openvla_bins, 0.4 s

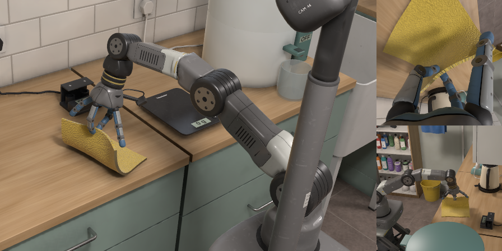R -234 9 1590, -36 88 33, -51 11 -86, 4, tips 0 -8 122, 89 0 115, 0 9 123, -83 0 118. Camera 986, 10 -84 -54

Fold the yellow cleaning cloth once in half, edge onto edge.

150 122 165 96 115 149 0 128 128 128 128 128 128 128 128 128 128 128 128
